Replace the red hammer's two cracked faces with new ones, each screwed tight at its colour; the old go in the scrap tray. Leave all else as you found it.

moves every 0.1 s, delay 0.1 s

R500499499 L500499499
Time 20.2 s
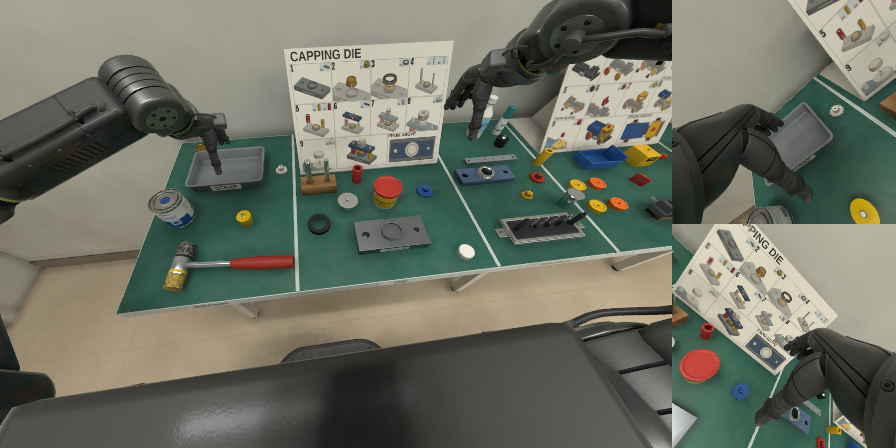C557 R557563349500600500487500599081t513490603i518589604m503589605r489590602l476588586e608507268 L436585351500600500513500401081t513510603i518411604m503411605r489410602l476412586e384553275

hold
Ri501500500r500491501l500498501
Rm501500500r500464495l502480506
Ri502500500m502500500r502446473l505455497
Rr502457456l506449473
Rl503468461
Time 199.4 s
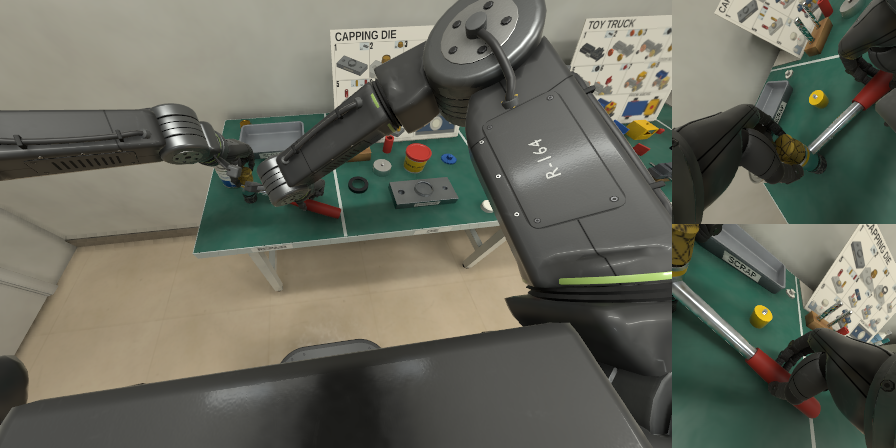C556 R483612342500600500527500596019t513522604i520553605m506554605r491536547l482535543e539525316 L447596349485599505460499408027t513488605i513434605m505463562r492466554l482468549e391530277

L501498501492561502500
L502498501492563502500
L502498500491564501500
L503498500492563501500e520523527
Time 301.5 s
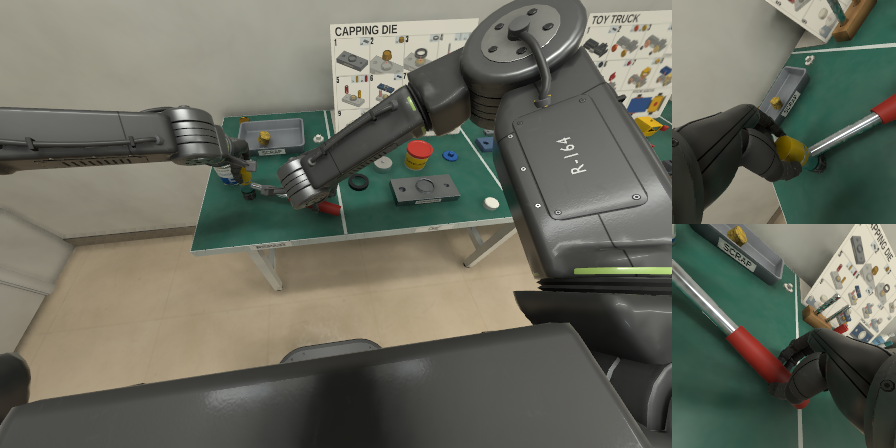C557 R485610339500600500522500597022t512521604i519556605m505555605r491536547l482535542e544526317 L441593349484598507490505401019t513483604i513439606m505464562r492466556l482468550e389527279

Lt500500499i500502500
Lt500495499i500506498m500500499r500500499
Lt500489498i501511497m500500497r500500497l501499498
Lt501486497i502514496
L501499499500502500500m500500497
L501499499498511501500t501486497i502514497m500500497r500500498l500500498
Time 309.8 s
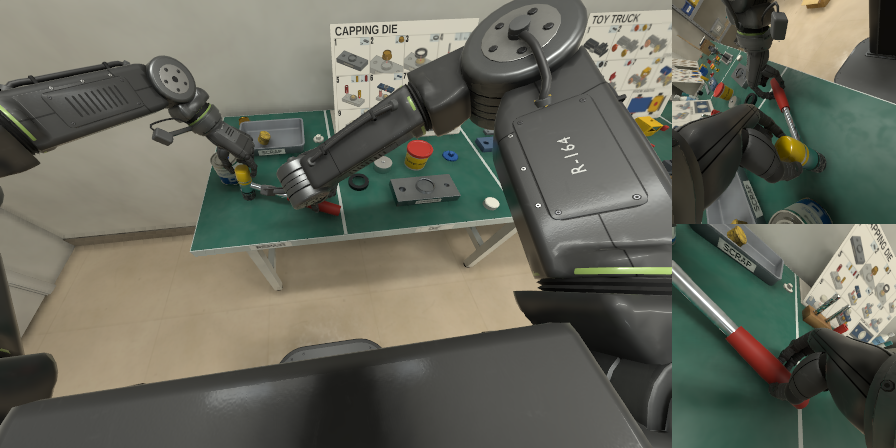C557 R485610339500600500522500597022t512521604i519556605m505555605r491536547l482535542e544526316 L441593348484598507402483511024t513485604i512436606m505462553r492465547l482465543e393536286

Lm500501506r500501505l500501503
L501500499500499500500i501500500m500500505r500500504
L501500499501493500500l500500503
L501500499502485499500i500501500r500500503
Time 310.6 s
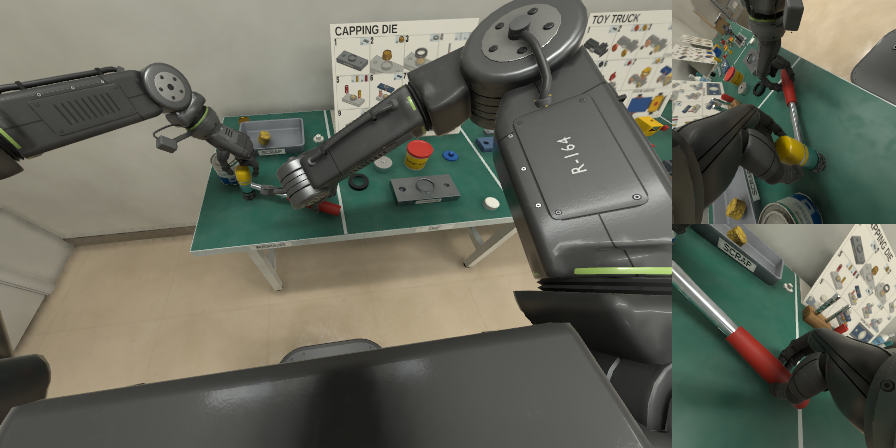C557 R485610339500600500522500597022t512521604i519556605m505555605r491536547l482535542e544526316 L441593348483598506402484488027t512488604i512434606m505464562r492466555l482467549e389535282

L501499499510443496500
L502499498510441495500e495479487
L503499498511440494500
L503499499512441494500
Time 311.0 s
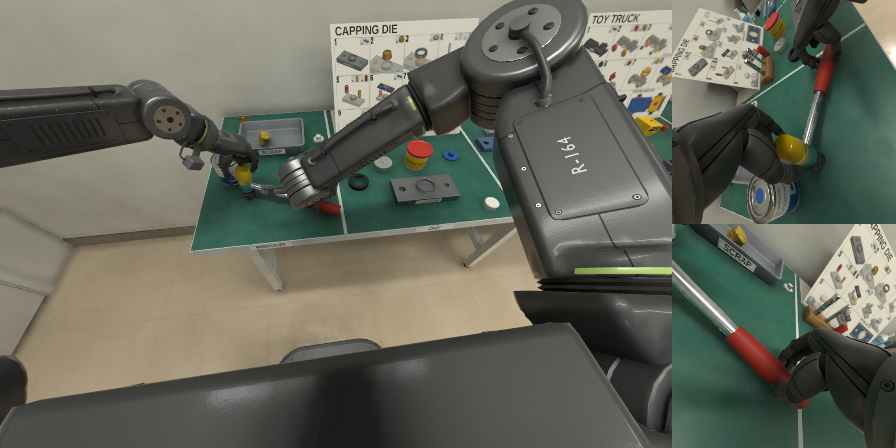C557 R485610339500600500522500597022t512521604i519556605m505555605r491536547l482535542e544526317 L441593349481598506425489434027t512488604i512434606m505464562r492466555l482467550e386527276

L503498500512446495500
L503497501511453496500
R501503499 L502497501508468497500
hold
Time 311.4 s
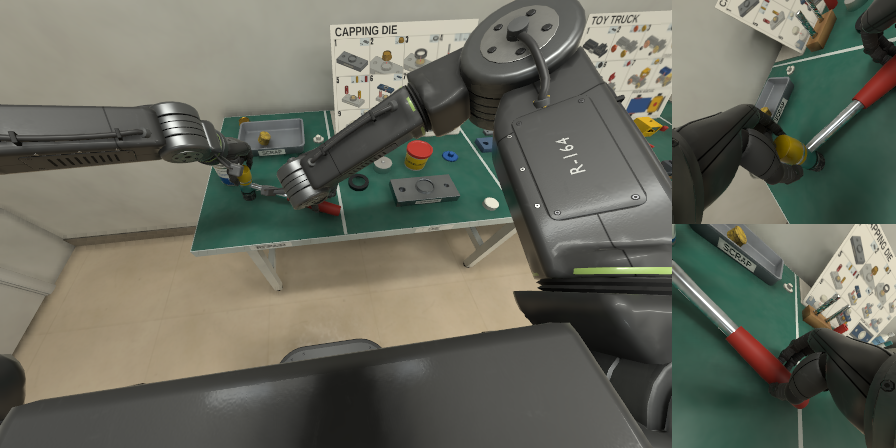C557 R485610339500600500522500597022t512521604i519556605m505555605r491536547l482535542e544526317 L441594349483598506475502403027t512488604i512434606m505464562r492466555l482467550e387527277

L500499501502492500500
R501502499 Lt500497500i500503500
Lt500495500i500505500
Li500506500
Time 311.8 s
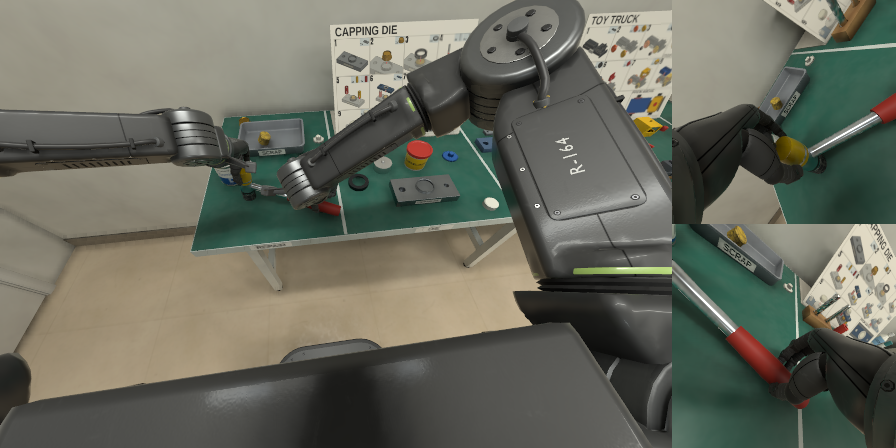C557 R485610339500600501522500597022t512521604i519556605m505555605r491536547l482535542e544526317 L441593349484598507490506401026t512487604i512434606m505464562r492466555l482467550e388527279

L501499499t500496500i500506500
Rt503518495i499490497 Lt500496500i500507500
Li500502499
Li501505499
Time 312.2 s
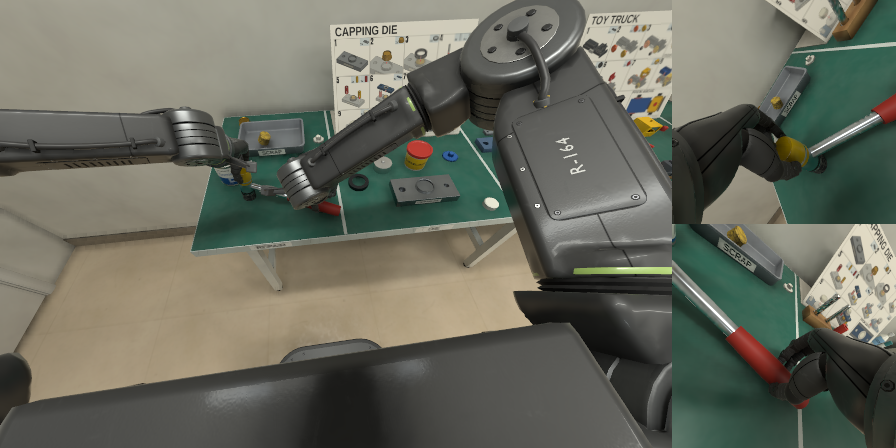C557 R485610339500600500522500597022t512521604i519556605m505555605r491536547l482535542e544526317 L441593349483598507491506401019t513483604i512440606m505464562r492466555l482467550e388527279

Lt501492499i502510498m500500499r500500499l500500498
Lt501487497i502515496m500500497r500500497
hold
L501500499500502500500t501486497i502515496m500500497l500500498
L501500499498511501500m500500497r500500498
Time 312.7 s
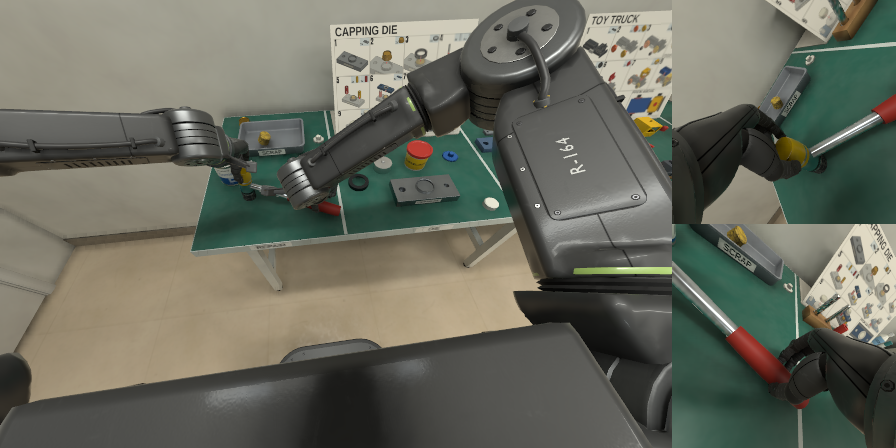C557 R485610339500600500522500597022t512521604i519555605m505555605r491536547l482535542e544526317 L441593349483598507491506401017t513482604i513442605m505463560r492466553l482467548e388527279

L501500499496522501500r500500498l501500498
L501500499494535502500m500500497r500500498l501499498e493496490
L500500499492545503500
L501499500492551503500m500500498r500500498l500500498
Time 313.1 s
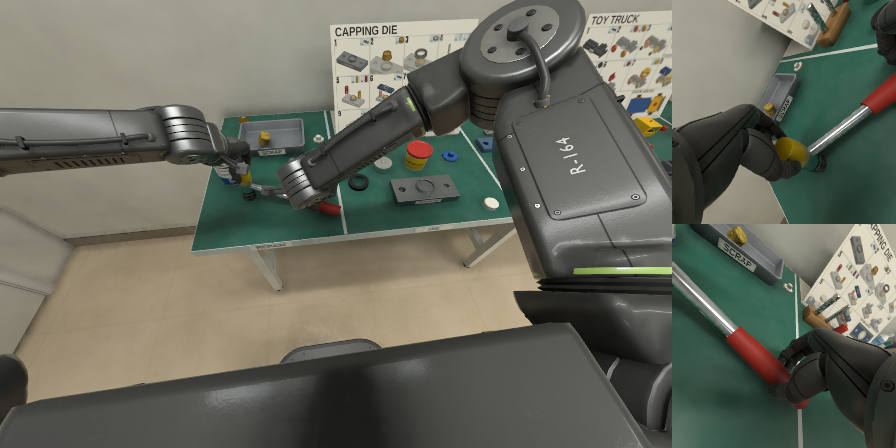C557 R485610339500600501522500597022t512521604i519555605m505555605r491536547l482535542e544526317 L441593349483598506472502404017t513482604i513442605m505463556r492467551l483467546e387527277

L500499501492553503500
R501503499 L500499501492554503500m500499498r500499498l500500498
L500499501491555503500
L501499500491556502500
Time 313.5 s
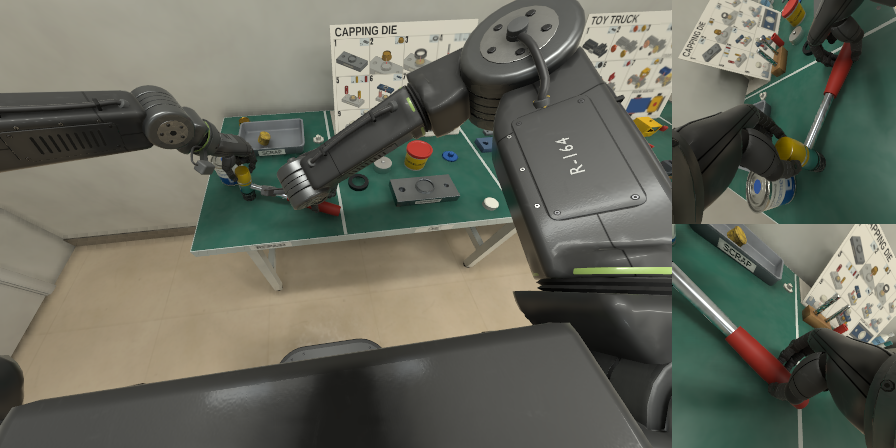C557 R485610339500600501522499597022t512521604i519555605m505555605r491536547l482535542e544526317 L441593349482598506426491433017t514482605i513442605m505463554r492466549l482466544e386528276

R501502499 L501499500491555502500
L501499499492550501500r499499499l500499499
L501499499493542501500e521511523
L501499498495529501500
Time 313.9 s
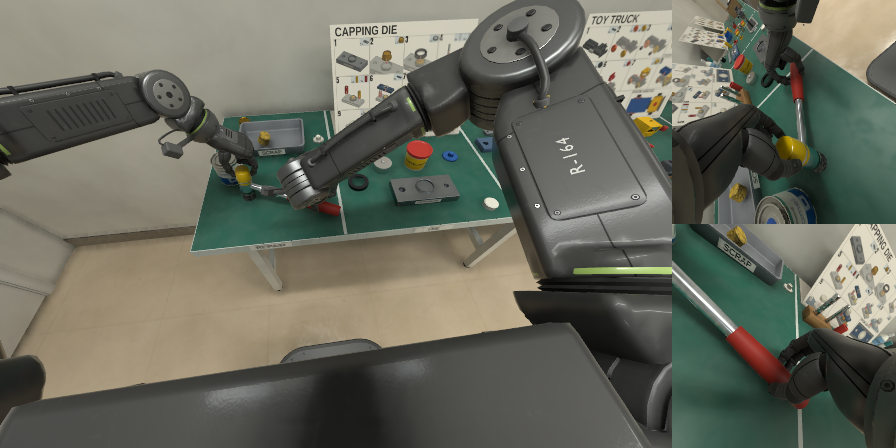C557 R485610339500600501522500597022t512521604i519555605m505555605r491536547l482535542e544526317 L441593349483598507402484486017t515481605i513441605m505462553r492465548l482466543e389535282

hold
hold
hold
hold
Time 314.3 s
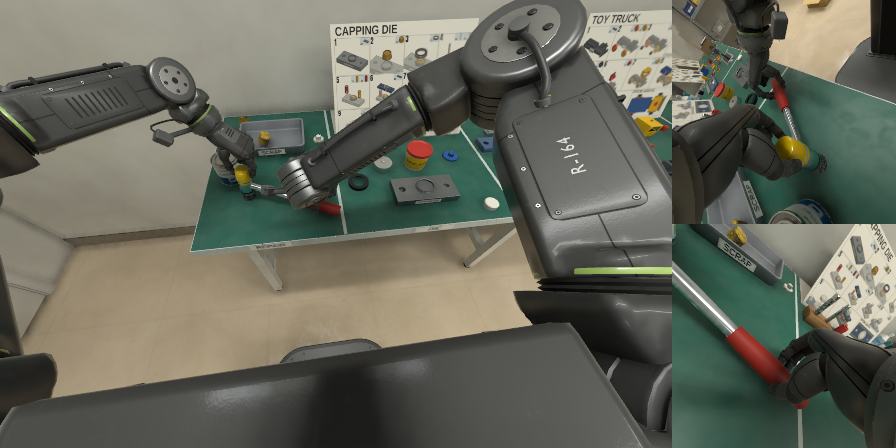C557 R485610339500600500522500597022t512521604i519555605m505555605r491536547l482535542e544526316 L441593348484598507402484511017t514481605i513441605m505462553r491465547l482465543e393536286

Lt498487497r500499500
Lt498490498i501512498
Lt500497499i501504499
Lt501501500i500499500r500501500
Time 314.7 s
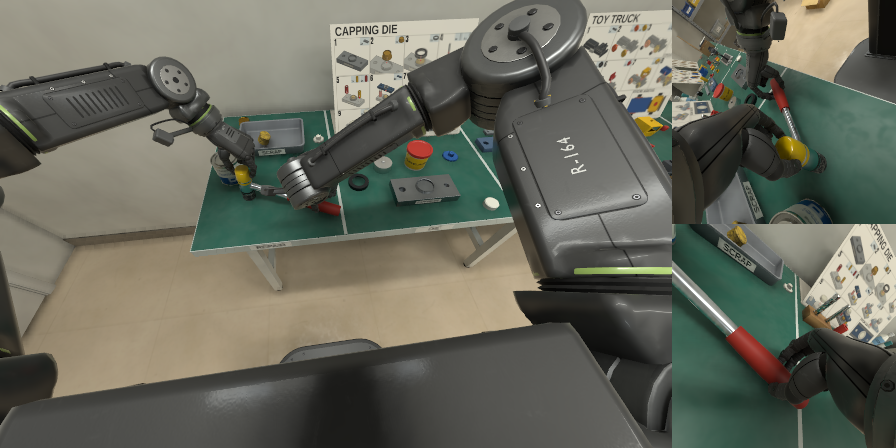C557 R485610339500600500522500597022t512521604i519555605m505555605r491536547l482535542e544526316 L441593348484598507402483512017t514481605i513441606m505462553r491464547l482465543e393536286

Lt501501500
Lt500502500i500498500
Lt500502500i500498500
Lt500505500i500494500m500500501r500500501l500500501
Lt499504500m500501505r500502502l500501503
Rt501518495i499491497 Lm500501506r500501505l500502505
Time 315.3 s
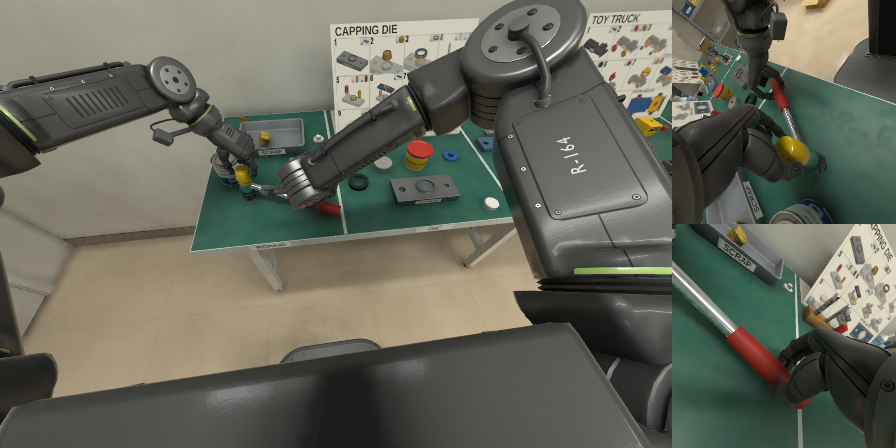C557 R485610339500600500522500597022t512521604i519555605m505555605r491536547l482535542e544526316 L441593348484598507402483512025t514486605i513435606m505463554r492465548l482465543e393536286

Lm500501506l500501503
L501500500500499500500m500500504r500500503
L501500500501493500500m500500503r500500502l500500501
L501500500502484499500t499500500r500500502
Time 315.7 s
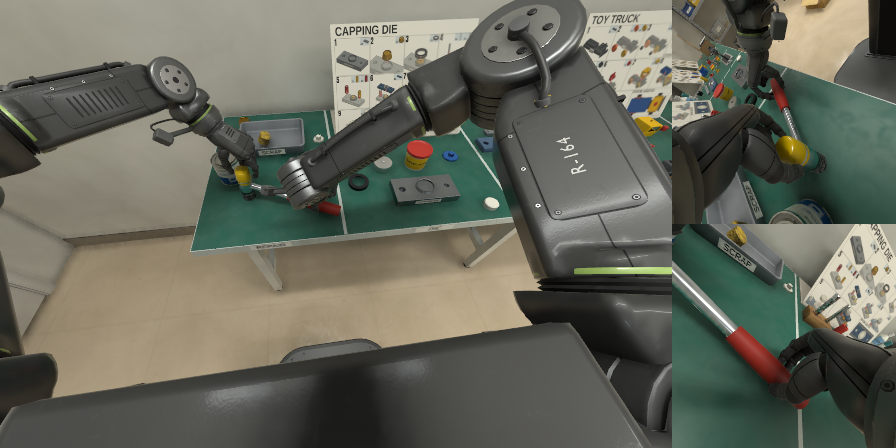C557 R485610339500600500522500597022t512521604i519555605m505555605r491536547l482535542e544526316 L441593348484598507402483511027t513488605i513433606m505464561r492466552l482467547e393536286

L500500499504475499500l500500501
L501499499506466498500r500500502l501500503
L500499499508456497500e483485479
L501499499509448496500l500500501
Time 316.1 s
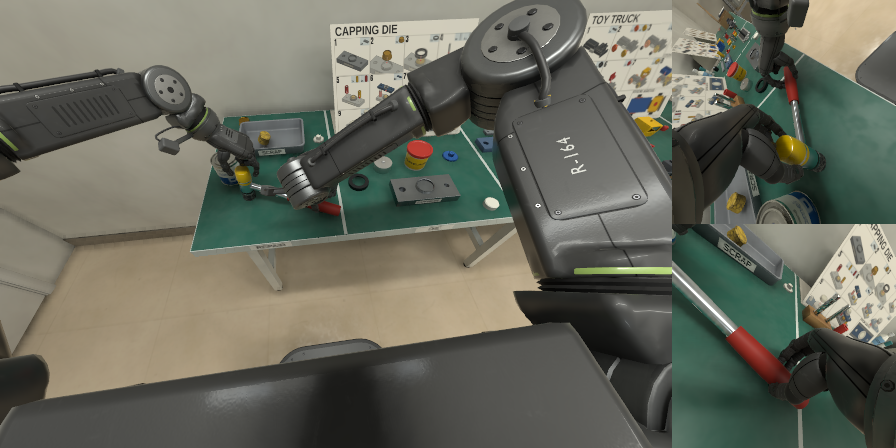C557 R485610339500600500522500597022t512521604i519555605m505555605r491536547l482535542e544526316 L441593349483598506403484483027t513488605i513433606m505464562r492466555l482467549e389535282

L501499498510443496500l500500501
L502499498510441495500e496478487
L503499498511440495500
R501503499 L503499499512440494500
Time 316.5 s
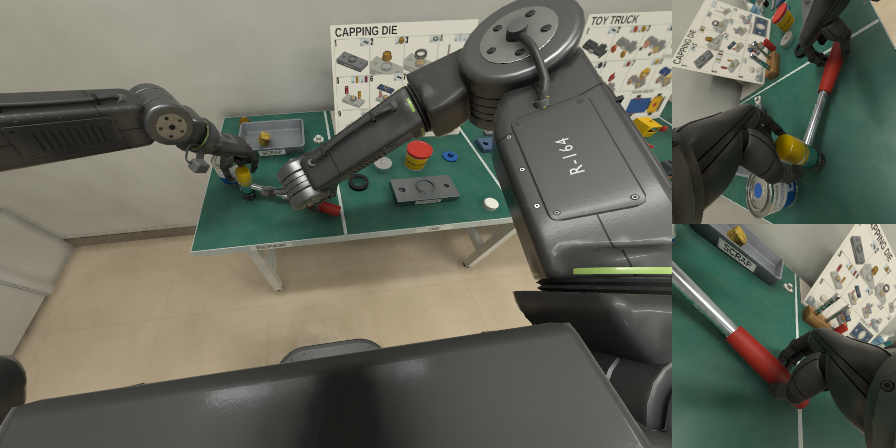C557 R485610339500600500522500597022t512521604i519555605m505555605r491536547l482535542e544526317 L441594349482598505431491429027t513488605i513433606m505464562r492467555l482467550e386528276

L503498500512445495500
L502497501511453496500
R501502499 L502497501508468497500
hold
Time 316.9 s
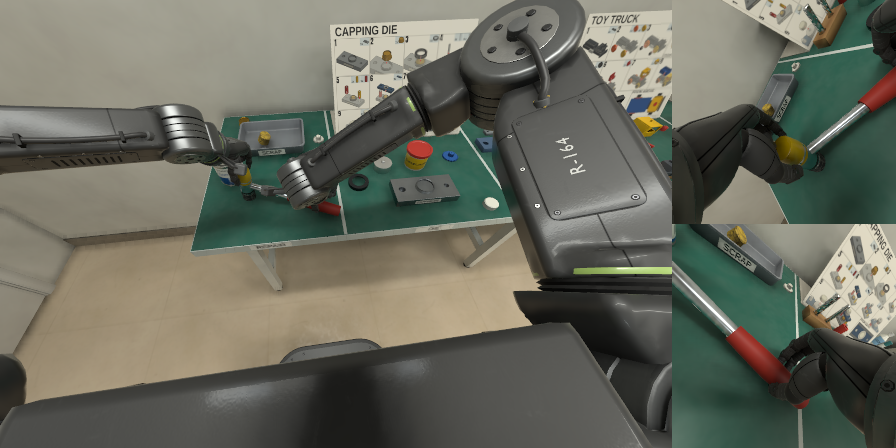C557 R485610339500600501522500597022t512521604i519555605m505555605r491536547l482535542e544526317 L441593349484598506480503402027t513488605i513433606m505464562r492466555l482467551e387526277

hold
Lt500497500i500503500
Lt500495500i500505500
Lt500495500i500505500
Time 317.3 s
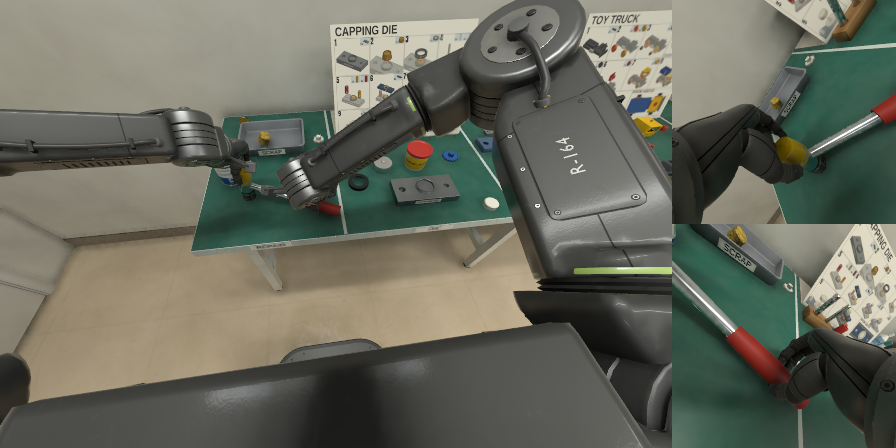C557 R485610339500600500522500597022t512521604i519555605m505555605r491536547l482535542e544526317 L441593349484598507490506401025t513487605i513435606m505464562r492466555l482467551e388527279

Lt500495500i500506500
Lt500496500i500507500
Lt500499500i500507500
Lt500496499i500505499l500500499
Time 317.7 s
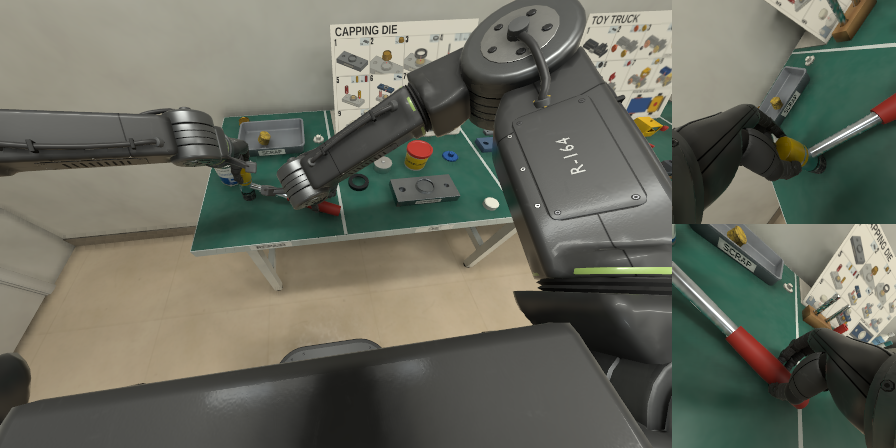C557 R485610339500600500522500597022t512521604i519555605m505555605r491536547l482535542e544526317 L441593349484598507490506401018t513483605i513440606m505464562r492466555l482467551e388527279

Lt501490498i501509497m500500498r500499498l500500498
Lt501484497i502513496m500500497r500500497
Lt501485497l501500498
L501499500499501501500i502514497m500500497r500500498l501500498
L501499500498510501500m500500497r500500498
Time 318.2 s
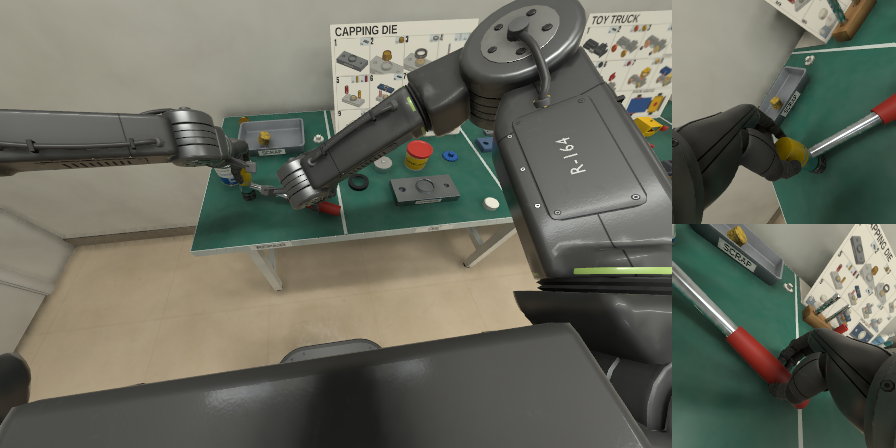C557 R485610339500600500522500597022t512521604i519555605m505555605r491536547l482535542e544526317 L441593349484598507490506401017t513482605i513442605m505464559r492466553l482467548e388527279

L501499500496522502500r500500498l500500498
L500500499494535502500m500500497r500500498l500500498
L500500499493545503500
L500499499492551503500i502514496m500500498r500500498l500500498
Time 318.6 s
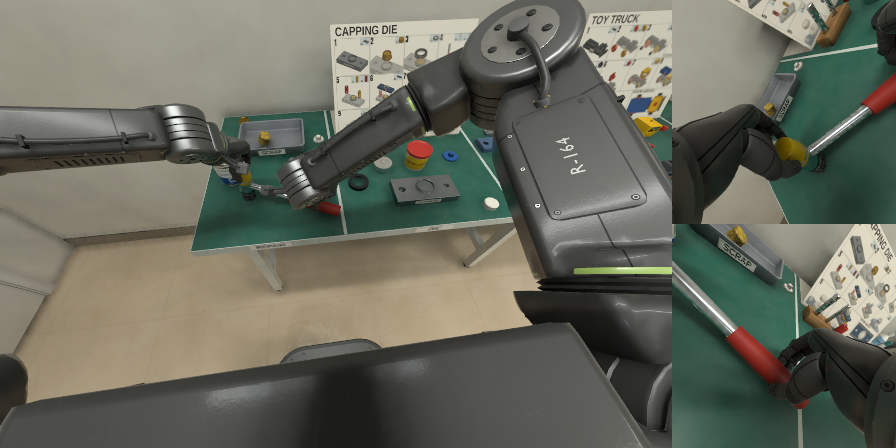C557 R485610339500600500522500597022t512521604i519555605m505555605r491536547l482535542e544526317 L441593349483598506472501404017t513482605i513442606m506464556r492466551l482467546e387527277

L500499500492553503500
R501503499 L501499501492554503500m500499498r500499498l500499498
L501499501491555502500
L501499500491556502500e511521519
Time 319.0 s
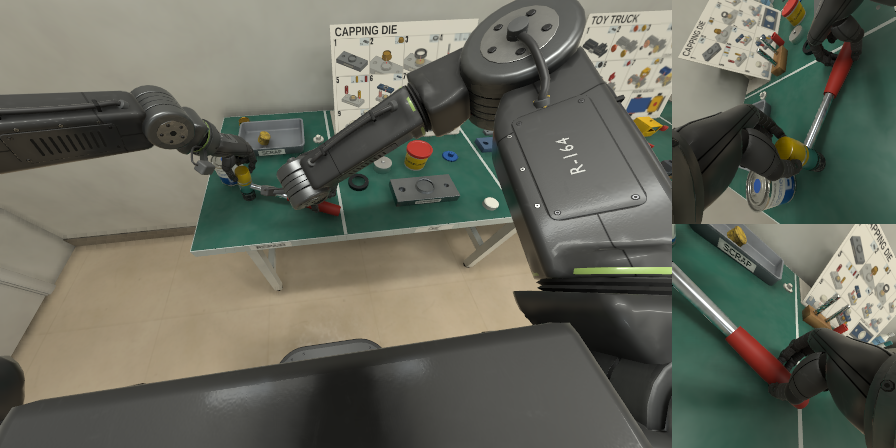C557 R485610339500600501522500597022t512521604i519555605m505555605r491536547l482535542e544526317 L441593349482598506426491433017t514482605i513441605m506463554r492466549l482467544e385529276

R501502499e497499500 L501499499491555502500t498486496r500499499l500499499
L501499499492550501500
L502499499493542501500
L502499499495529501500
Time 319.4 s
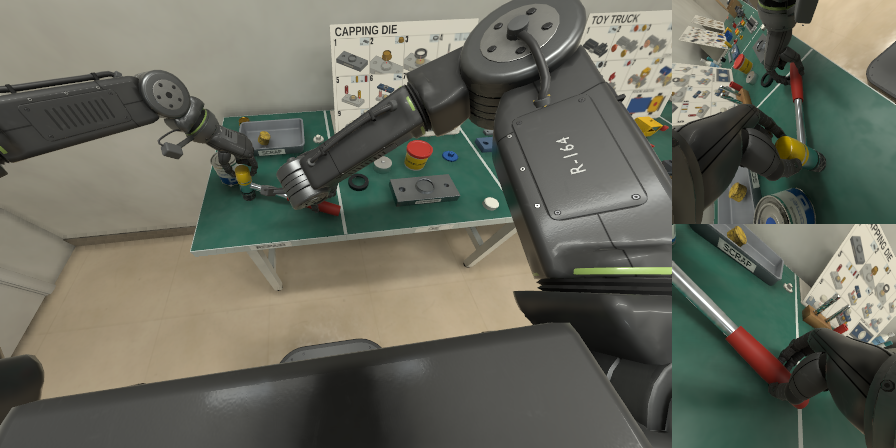C557 R485610339500600500522500597022t512521604i519555605m505555605r491536547l482535542e544525317 L441593349483598507402484486016t514481604i513441606m506463553r492465547l482465543e389534282

Rt502518495i499491498m500492497
hold
hold
hold
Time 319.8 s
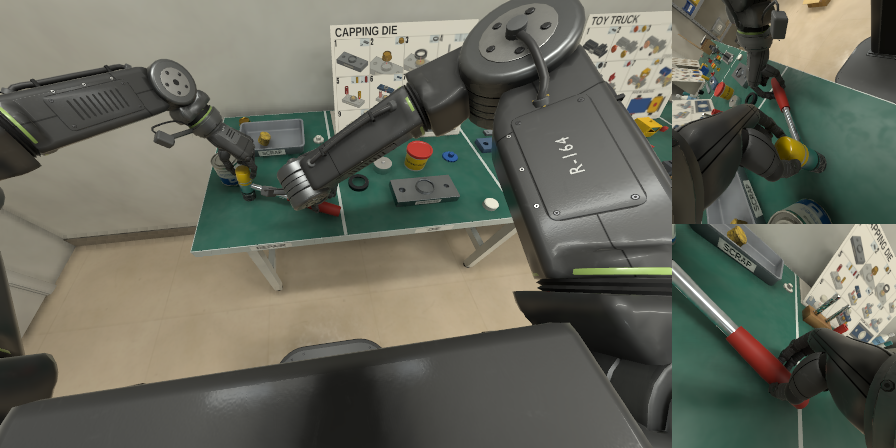C557 R485611339500600500522500597022t512521604i519556605m505555605r491536547l482535542e544525316 L441594348484598507402483511017t513481604i513441605m506463553r492465547l482465543e393537286

hold
Lt499490498i501511497r499499500
Lt499497499i500504499r500499500
Lt500501500i500499500r500501500
Lt500501500i500499500r500501500
Lt500501500i500498500
Lt500502500i500498500
Lt500505500i501494500m500500501r500500501l500500501
